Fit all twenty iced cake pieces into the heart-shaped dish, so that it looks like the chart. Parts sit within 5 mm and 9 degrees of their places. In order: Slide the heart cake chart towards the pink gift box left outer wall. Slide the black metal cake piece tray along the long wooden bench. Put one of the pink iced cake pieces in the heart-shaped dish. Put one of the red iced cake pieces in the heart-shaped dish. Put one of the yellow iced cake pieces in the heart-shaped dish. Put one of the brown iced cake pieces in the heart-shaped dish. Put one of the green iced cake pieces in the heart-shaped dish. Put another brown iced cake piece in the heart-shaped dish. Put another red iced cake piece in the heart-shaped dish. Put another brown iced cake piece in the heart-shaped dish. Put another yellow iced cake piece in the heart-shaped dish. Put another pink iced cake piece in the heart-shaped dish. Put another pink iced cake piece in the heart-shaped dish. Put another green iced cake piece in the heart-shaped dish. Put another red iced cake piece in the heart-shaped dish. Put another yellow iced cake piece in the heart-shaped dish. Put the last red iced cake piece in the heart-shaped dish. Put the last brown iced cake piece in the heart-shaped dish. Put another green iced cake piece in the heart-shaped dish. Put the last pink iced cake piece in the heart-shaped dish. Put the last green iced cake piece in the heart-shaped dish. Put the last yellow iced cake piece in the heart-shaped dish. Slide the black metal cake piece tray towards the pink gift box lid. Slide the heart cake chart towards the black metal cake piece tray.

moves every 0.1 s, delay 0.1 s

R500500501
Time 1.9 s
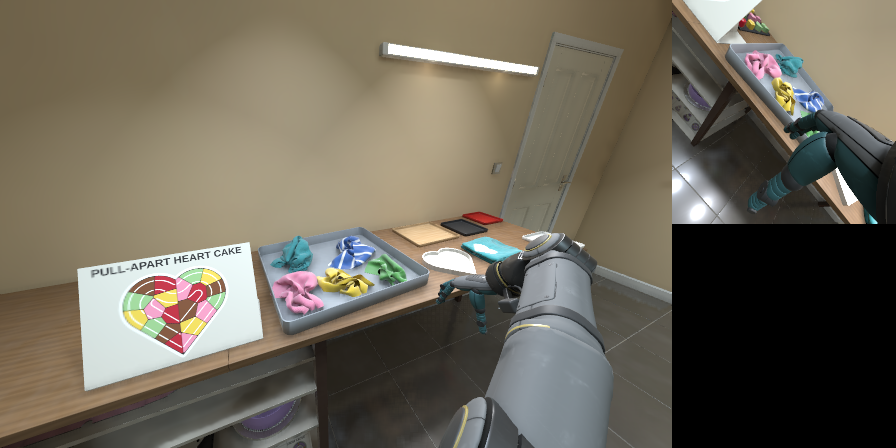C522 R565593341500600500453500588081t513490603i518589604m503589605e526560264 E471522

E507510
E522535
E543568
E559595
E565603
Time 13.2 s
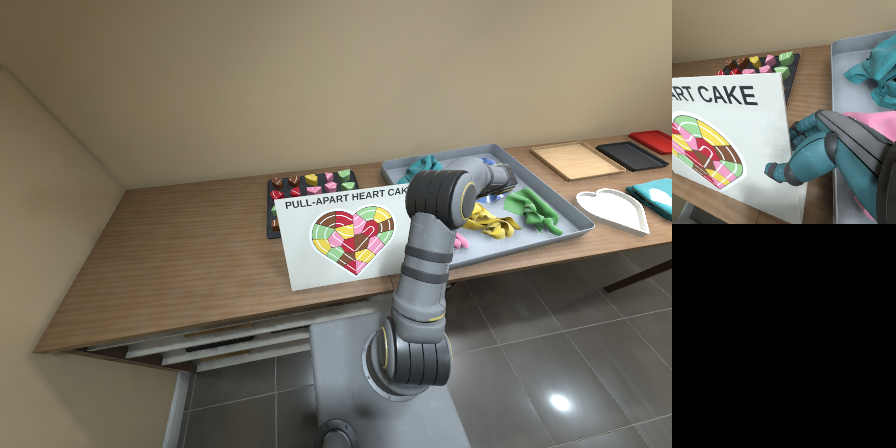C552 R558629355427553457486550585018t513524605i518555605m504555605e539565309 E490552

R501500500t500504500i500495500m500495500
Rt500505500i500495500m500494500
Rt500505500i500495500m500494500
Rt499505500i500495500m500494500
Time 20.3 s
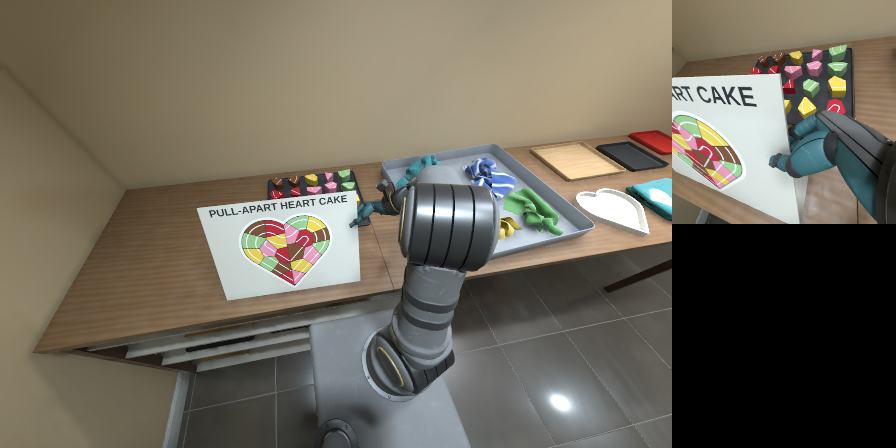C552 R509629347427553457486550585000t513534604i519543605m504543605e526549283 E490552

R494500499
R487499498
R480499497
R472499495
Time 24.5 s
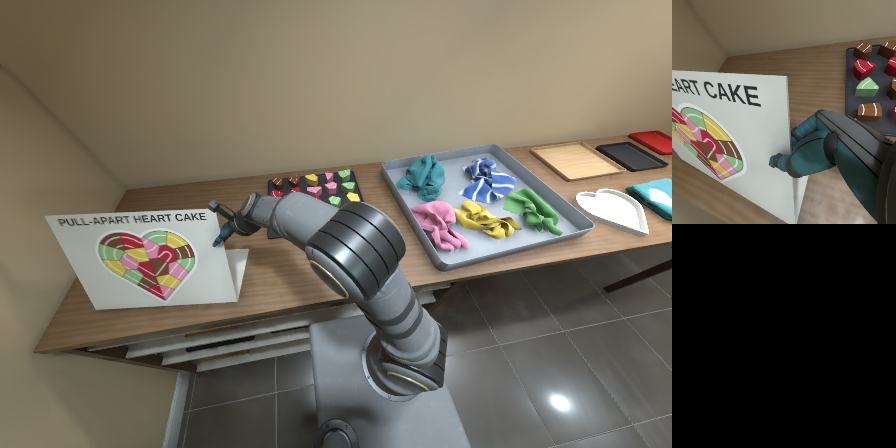C552 R416629332427553457487550585000t513534604i515544604m503543605e502554279 E490552

Rt501500500i500499500m501499500
Rt501499500i500501500m501501500
Rt500499500i499502500m500502500
hold
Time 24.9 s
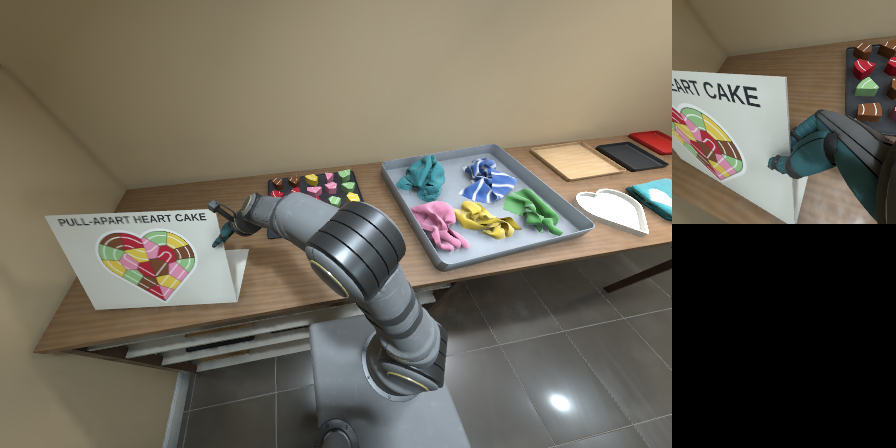C552 R416629332427553457487550585001t513531605i515545605m504545605e502554279 E490552

hold
Rt500495500i500505500m500506500
Rt500492499i500507500m500508500
R501499501500499500500t500495499i501505500m500505500
Rt500493500i501508501m500508500
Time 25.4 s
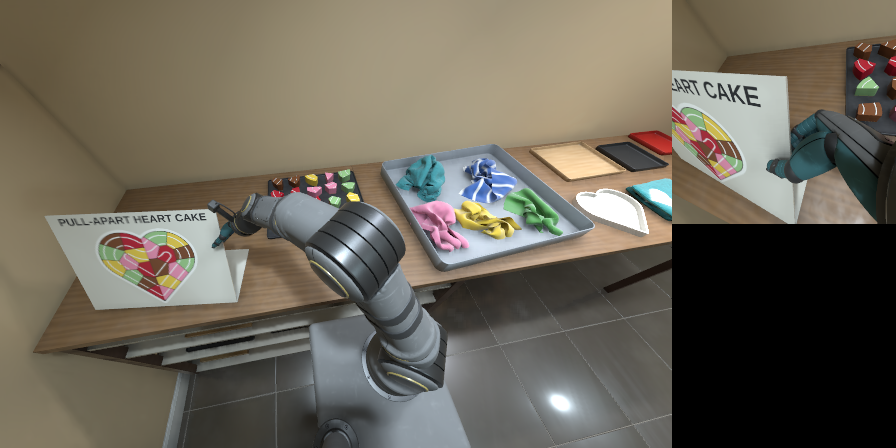C552 R416629332427553457487550585012t513526604i515551605m504551605e502554279 E490552

Rt500496500i502506500m500505500
Rt500492500i502510500m500509500
Rt500493500m500507500
hold
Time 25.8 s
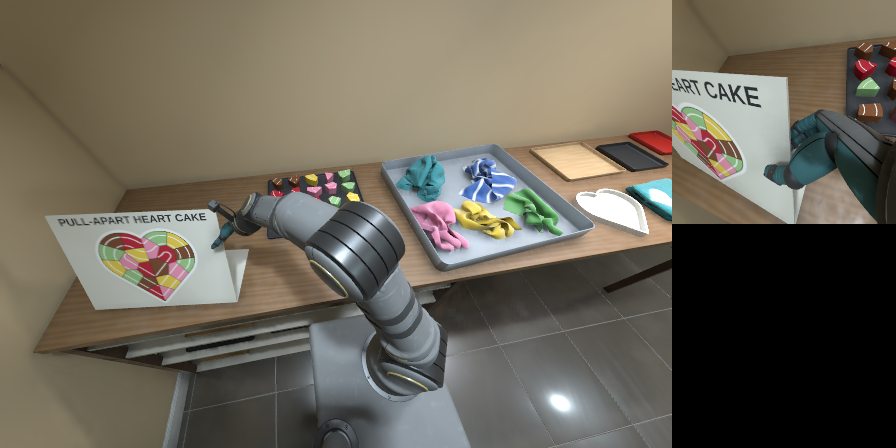C552 R416629332427553457486550585028t513520604i517560605m504560605e502554279 E490552

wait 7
R501499501
hold
hold
R505496503
R510493506
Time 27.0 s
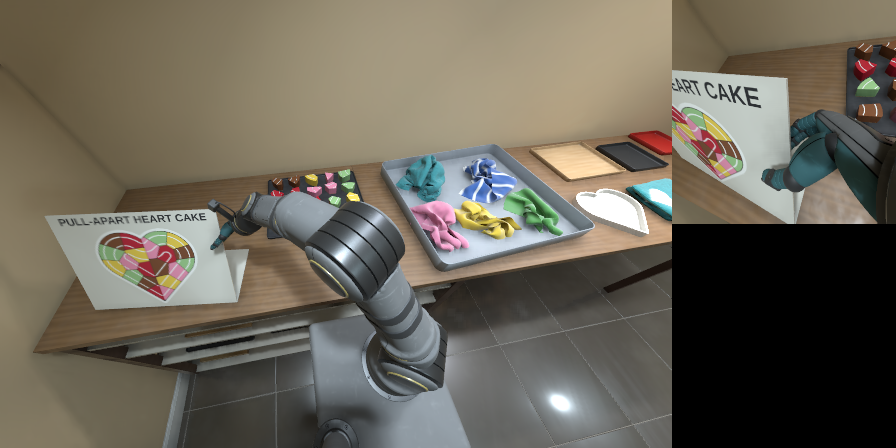C552 R416629332427553457486550585035t513516604i517563605m504563605e502554279 E490552

R519486512
R527480517
R537477523503500498500
R543478525506499494500i500501500
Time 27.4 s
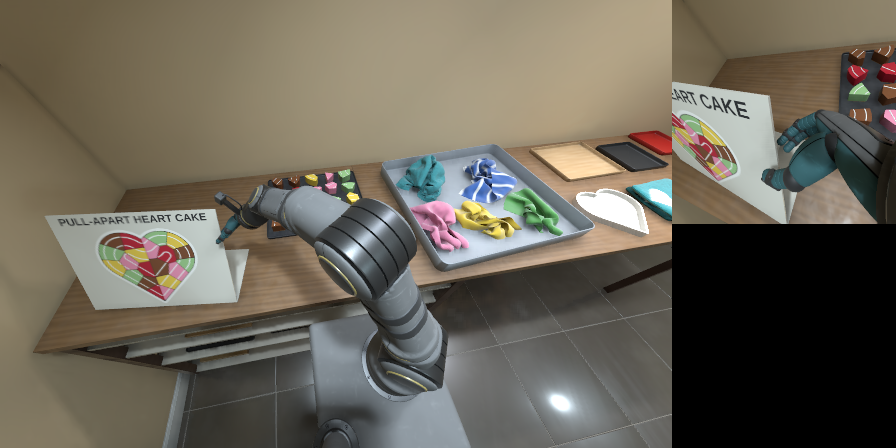C552 R421625335427553457486550585035t513516604i517563605m504563605e505553279 E490552

R541485522510498490500i500500501
R536494518512497487500i500501500
R530501515514497485500t500504500i500498500m500499500
R527505513515496484500t500500501i500499500m500501500
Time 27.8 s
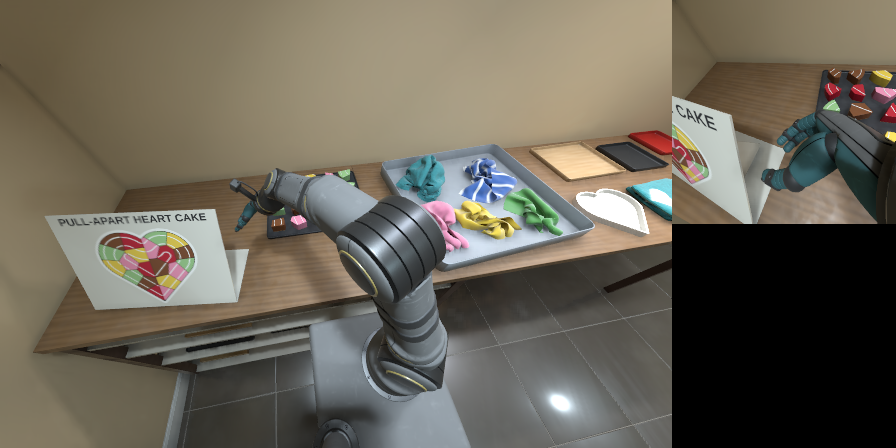C552 R433621342434564461489543590035t513516604i517564605m504563605e510550277 E490552

R525506512516496484500t500503500i500497500m500499500
R525506511516496483500t500499500i501500500m499500500
R525507511516497483500i500499500m500499500
R525507511516497483500t500499500
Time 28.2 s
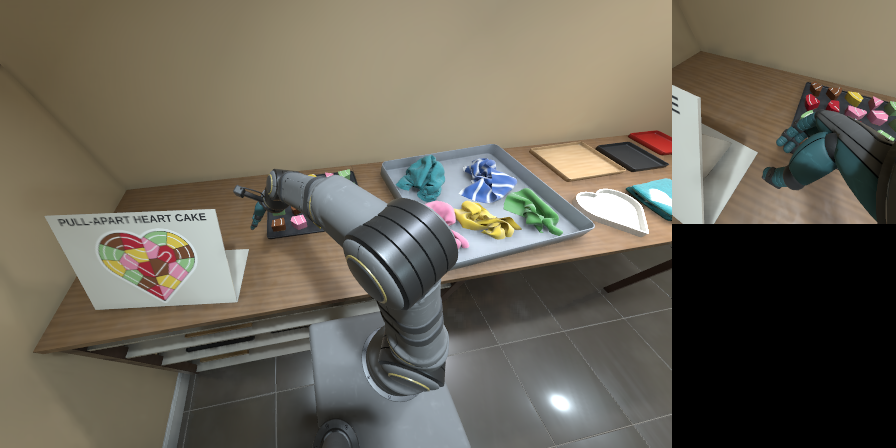C552 R442624345448580471491529595032t513517604i518562605m503563605e512550275 E490552

R525507511516496484500
R525508511516496484500
R525507511516496484500e497500490
R525508511516496483500e495500489
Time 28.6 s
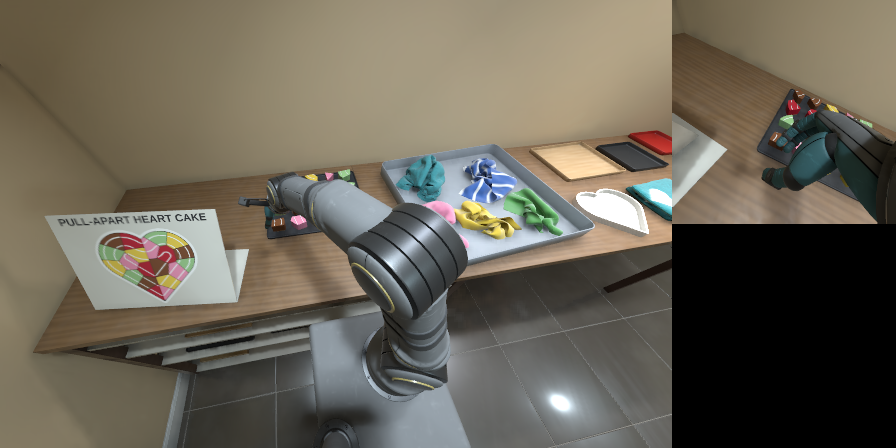C552 R450626349464592483492514599032t513517604i517561605m504562605e513549273 E490552

R524507511516496483500
R525508512516497483500
R526509513516497484500t500504500i500497500m500499500
R528512514516497484500t500502500i500499500m500498500
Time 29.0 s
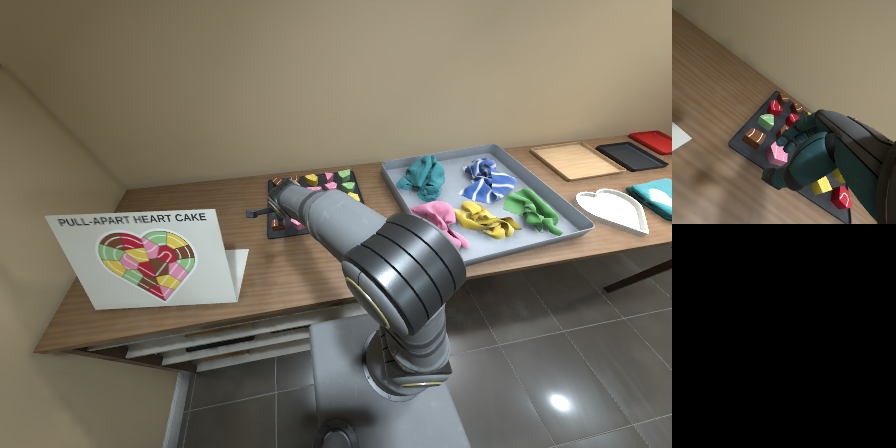C552 R458629353481598498489500599032t513517604i517561605m504562605e511549270 E490552

R533519518515497487500t500504500i500498500m500499500
R538527522513497490500t500501500i501500500m500499500
R542534526510498494500t500499500m500499500
R544539528507499497500t500499500i500499500
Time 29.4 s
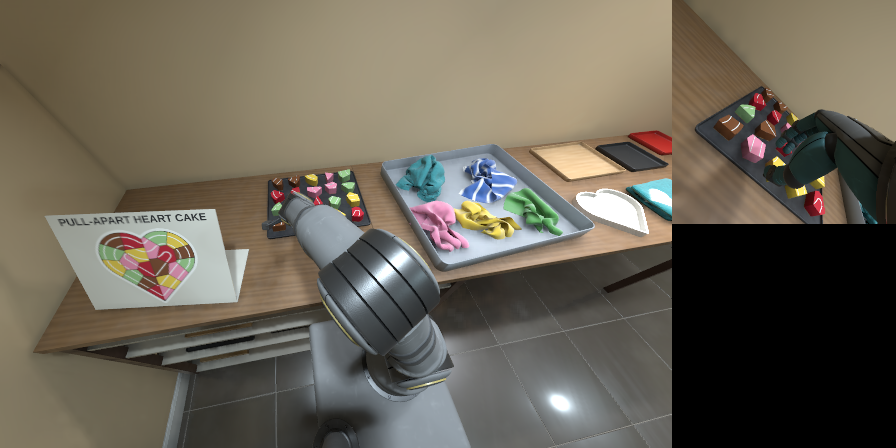C552 R468635358495599513485486598027t513520604i518559605m504560605e506551267 E490552

R541538527505500499500m500499500
R537535524
R529527519503501501500
R521520513
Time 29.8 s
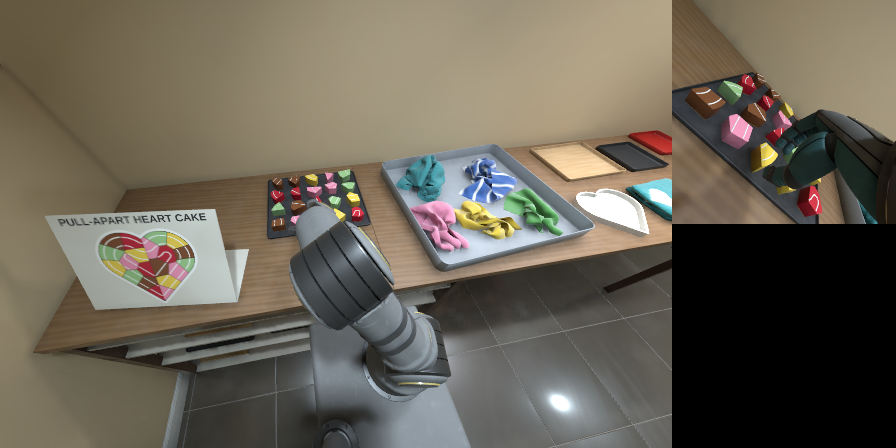C552 R480647366497598518484481597027t513519604i518559605m504559605e498555272 E490552

R513512508
hold
hold
hold
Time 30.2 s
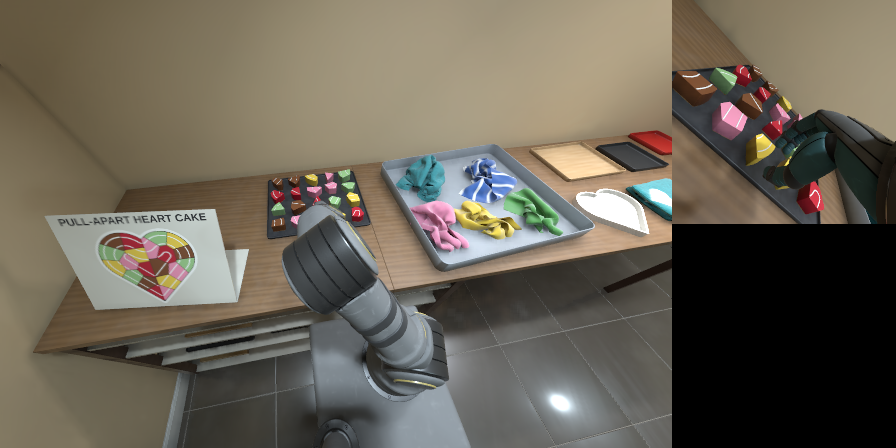C552 R484651369496598520485480597027t513519604i518558605m504559605e495558277 E490552

hold
B500499500
B498491500
B495477500
R503499500 B493464500
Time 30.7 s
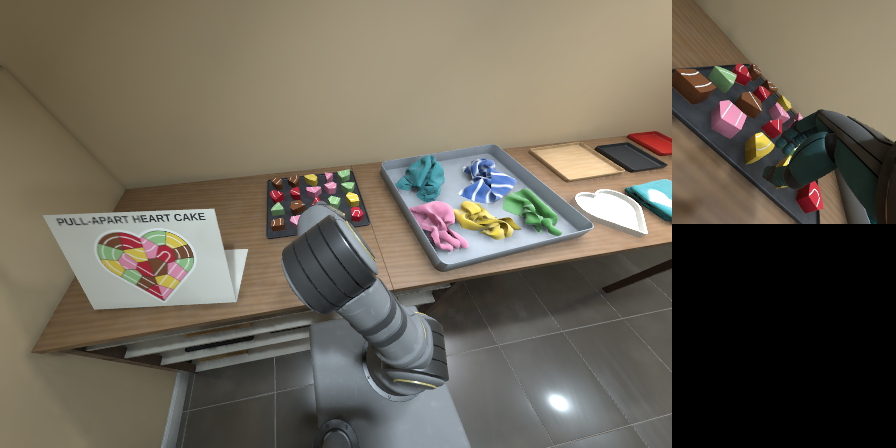C552 R485651369496598520485480597027t513519604i518558605m504559605e495558277 E490552

B493462499
B494471499
B495486500
B489492501
